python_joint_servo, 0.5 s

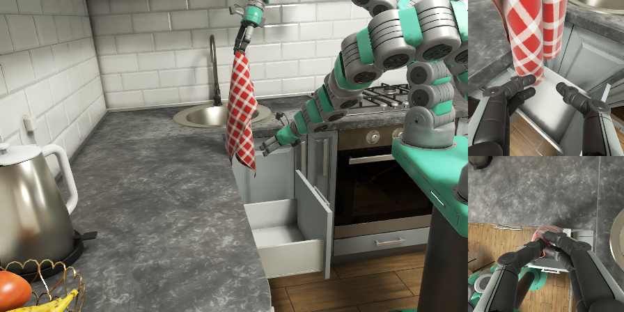R joints 52 6 -21 8 63 32 62, 703 -211 1208, 37 24 -90, 34 -94 -11, 0, tips 0 -6 145, 12 5 147, -12 3 147. L joints -31 9 30 33 12 -10 15, 608 -125 882, 59 -53 -62, -67 -74 0, 32, tips 0 25 145, 12 -24 146, -12 -24 147. Camera 598 1085 1324, 11 -93 -36, -99 -9 -6
right.servo_j([0.910, 0.111, -0.373, 0.148, 1.104, 0.550, 1.082])
right.gripper.move(0.000)
right.move_thumb(0.000, -0.006, 0.145)
right.move_index(0.012, 0.005, 0.147)
right.move_middle(-0.012, 0.003, 0.147)
left.servo_j([-0.537, 0.152, 0.519, 0.582, 0.212, -0.175, 0.258])
left.gripper.move(0.032)
left.move_thumb(0.000, 0.025, 0.145)
left.move_index(0.012, -0.024, 0.146)
left.move_middle(-0.012, -0.024, 0.147)

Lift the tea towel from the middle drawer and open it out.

right.move_thumb(0.000, 0.010, 0.137)
right.move_index(0.012, -0.008, 0.141)
right.move_middle(-0.012, -0.009, 0.141)
left.move_index(0.012, -0.025, 0.146)
